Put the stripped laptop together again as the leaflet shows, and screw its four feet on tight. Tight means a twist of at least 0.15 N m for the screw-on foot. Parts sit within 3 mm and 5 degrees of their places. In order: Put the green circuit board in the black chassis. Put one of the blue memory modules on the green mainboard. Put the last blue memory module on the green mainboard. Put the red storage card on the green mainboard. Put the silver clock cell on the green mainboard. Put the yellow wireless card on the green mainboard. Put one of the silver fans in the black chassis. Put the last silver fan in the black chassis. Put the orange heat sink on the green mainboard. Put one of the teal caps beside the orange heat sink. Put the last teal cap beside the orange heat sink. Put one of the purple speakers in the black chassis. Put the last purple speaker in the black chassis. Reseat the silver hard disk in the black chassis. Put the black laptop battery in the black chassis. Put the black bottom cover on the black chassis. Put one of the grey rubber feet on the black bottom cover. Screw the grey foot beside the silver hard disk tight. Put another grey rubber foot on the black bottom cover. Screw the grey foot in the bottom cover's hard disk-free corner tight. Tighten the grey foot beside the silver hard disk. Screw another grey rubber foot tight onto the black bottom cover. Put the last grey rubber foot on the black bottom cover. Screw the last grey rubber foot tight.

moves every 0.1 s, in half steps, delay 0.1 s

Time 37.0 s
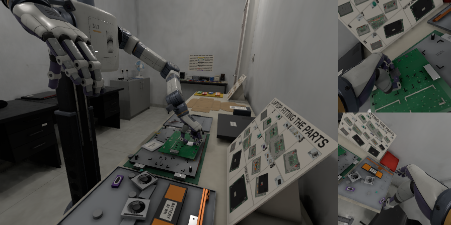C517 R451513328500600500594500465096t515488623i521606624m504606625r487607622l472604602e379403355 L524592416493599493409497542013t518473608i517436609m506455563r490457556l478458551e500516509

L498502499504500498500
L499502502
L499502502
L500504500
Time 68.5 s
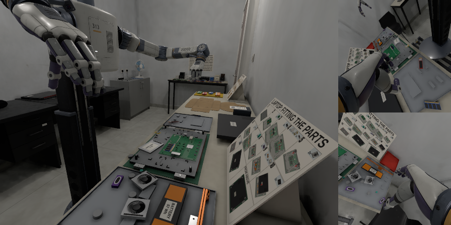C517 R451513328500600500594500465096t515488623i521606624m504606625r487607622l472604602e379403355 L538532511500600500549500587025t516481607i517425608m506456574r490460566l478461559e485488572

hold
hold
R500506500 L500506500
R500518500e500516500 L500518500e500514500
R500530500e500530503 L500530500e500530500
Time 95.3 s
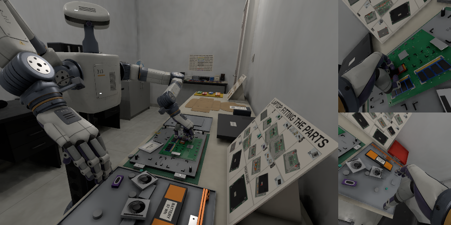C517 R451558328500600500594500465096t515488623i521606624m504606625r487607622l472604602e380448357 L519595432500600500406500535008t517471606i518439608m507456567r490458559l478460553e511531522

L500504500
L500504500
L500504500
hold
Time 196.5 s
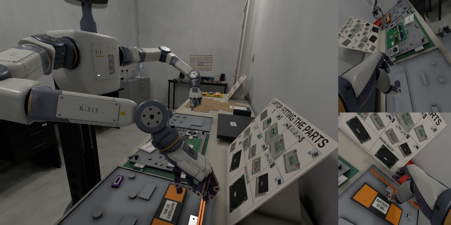C517 R513580326500600500597500475049t515515624i524579625m507579625r490540566l479539559e407517325 L536573497500600500508500600034t515487609i515420610m506456575r490460566l479461560e489489570

R490538450498512499500
R491528464497508500500
R494514479
hold
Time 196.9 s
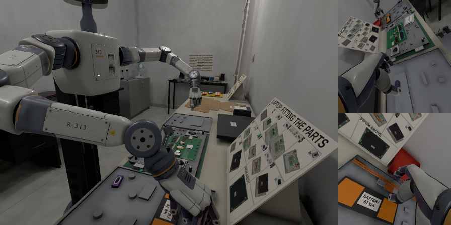C517 R511587316500600500594500467050t515514624i524579625m507579625r490540566l479539559e407519326 L536573497500600500508500600034t515487609i515420610m506456575r490460566l479461560e489489570

R500502500
hold
R500500500
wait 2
R507506501499502492500t500503500i500499500m500499500
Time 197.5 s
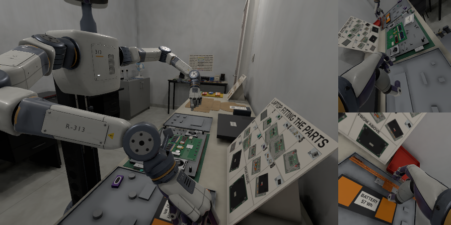C517 R510587316500600499594500467050t515514624i524579625m507579625r490540566l479539559e407519326 L536573497500600500508500600034t515487609i515420610m506456575r490460566l479461560e489489570

R514512502497502485500t500507499i500497500m500497499r500501499l500501499
R512518502t500502500i500499500m500499500r500500501l500501500
R506516500498500496500t500505500i500497500m500497500r500500499
R501514498t500501500i500499500m500500501r500500501l500500501
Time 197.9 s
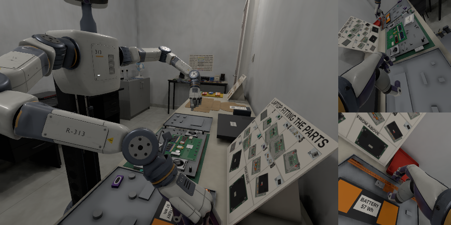C517 R513589316506600498594493466044t515518624i524577625m507577625r490540566l479539559e407522326 L536573497500600500508500600034t515487609i515420610m506456575r490460566l479461560e489489570

R500510500t500506500i500497500m500497500r500500499l500500499e503498500
R500506500t500501500i500499500m500499500r500500501l500499500
Rt500498500i500499500m500498500
hold
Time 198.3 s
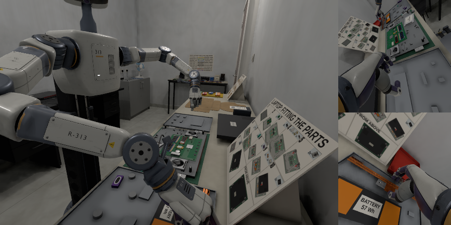C517 R513591316507600498594493466038t515522624i524575625m507575625r490540566l479539559e407521326 L536573497500600500508500600034t515487609i515420610m506456575r490460566l479461560e489489570

hold
hold
R499502502
R499504502
R499506502
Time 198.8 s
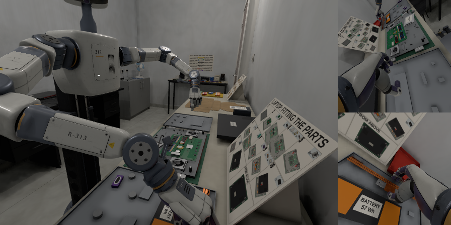C517 R513592316507600498594493466040t515519624i524575625m507574625r490540566l478539559e407522326 L536573497500600500508500600034t515487609i515420610m506456575r490460566l479461560e489489570

R500506500
R500508500
R499508502
R499508502
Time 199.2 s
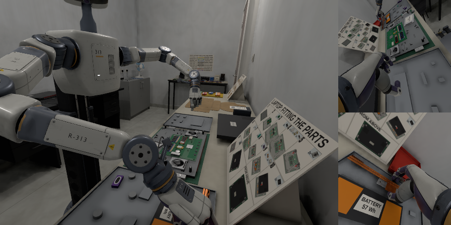C517 R513593316507600498594493466040t515519624i524575625m507574625r490540566l478539559e407522327 L536573497500600500508500600034t515487609i515420610m506456575r490460566l479461560e489489570

R498506499
hold
R500502500
hold
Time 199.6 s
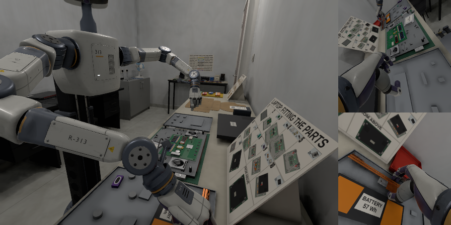C517 R512594316507600498594493466040t515519624i524575625m507574625r490540566l478539559e407522327 L536573497500600500508500600034t515487609i515420610m506456575r490460566l479461560e489489570

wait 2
Rt500504500i500496500m500495500
hold
Ri500495500m500495500
Rt500499500i500496500m500499500
Ri500495500
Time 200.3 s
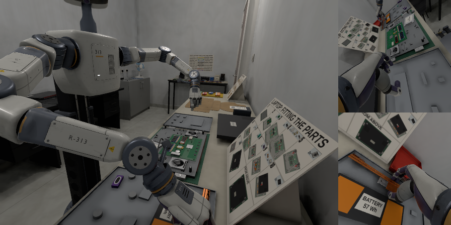C517 R512594316507600498594493466034t515521624i524571625m507570626r490540566l478539559e407522327 L536573497500600500508500600034t515487609i515420610m506456575r490460566l479461560e489489570

Rt500504500i500499500m500497499r500500499
Rt501511498i499497499m500494498r500500497l501501498
Rt501516497i499496499m499493498
Ri499495499r500500497l501501497
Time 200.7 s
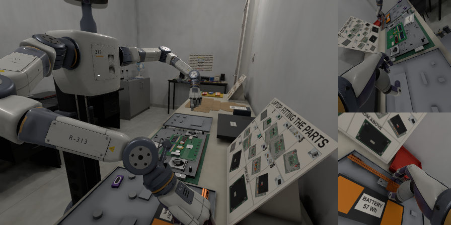C517 R512594316506600498594493466033t515522624i523569625m507569625r490540564l479539558e407523327 L536573497500600500508500600034t515487609i515420610m506456575r490460566l479461560e489489570

Ri500493498m500492497r500500497
Rr500500497l500500498
Rr500500497l500500498
hold
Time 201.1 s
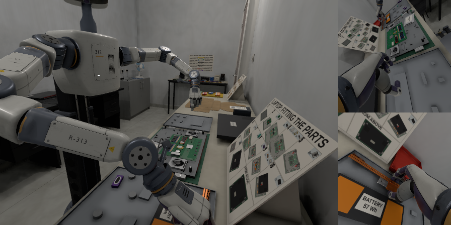C517 R512594316507600498594493466032t515522624i524569625m507569625r490540561l479540555e407522327 L536573497500600500508500600034t515487609i515420610m506456575r490460566l479461560e489489570

Ri499494499m499493498r500501497l500501498
R500498500
R500494500l500501498
R502488501r500501498l500501498
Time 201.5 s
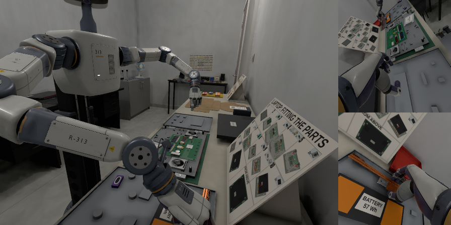C517 R512594316506600498594493466031t515522624i524569625m506569625r490541558l479541553e407522327 L536573497500600500508500600034t515487609i515420610m506456575r490460566l479461560e489489570

R502482501
R500480500t501511498i499495499m500494499r499501499
R500476500r499502499
R500476500t501512497i499495499m500493498
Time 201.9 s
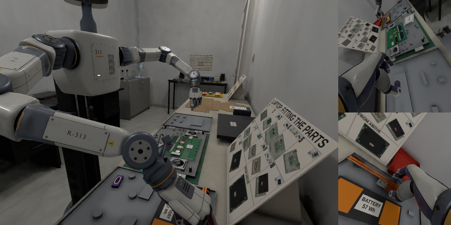C517 R512590316507600498594493466024t515527624i523566625m506566625r490542556l478542551e406521326 L536573497500600500508500600034t515487609i515420610m506456575r490460566l479461560e489489570

R500478500t501513497i500494499m500493498
R500482500
R500488500
R500494500
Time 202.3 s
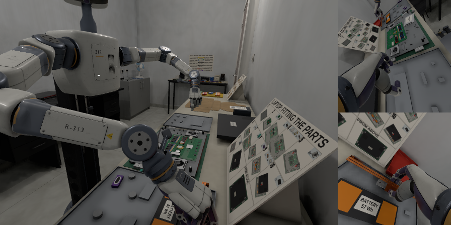C517 R512586316507600498594493466024t515526624i524565625m507565625r490543556l478542551e405519326 L536573497500600500508500600034t515487609i515420610m506456575r490460566l479461560e489489570

hold
hold
hold
Rt502515496i499496499
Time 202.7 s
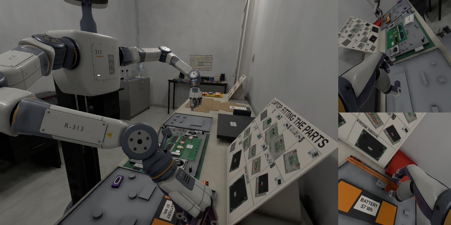C517 R512586316507600498594493466024t515526624i524565625m507565625r490543556l478542551e405519325 L536573497500600500508500600034t515487609i515420610m506456575r490460566l479461560e489489570

hold
hold
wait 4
R500496500
R502490501
